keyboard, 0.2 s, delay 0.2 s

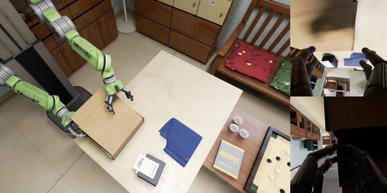R -344 875 292, 74 37 -57, 62 -4 78, 0, tips 18 -8 146, 18 6 146, -18 7 146, -18 -7 146. L -152 801 432, 23 90 -38, 74 10 67, 112, tips 18 64 147, 18 -64 147, -18 -64 147, -18 64 147. Base. Camera 995, -2 86 51, 100 2 0

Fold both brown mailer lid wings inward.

L> a5 f15 s13 e1
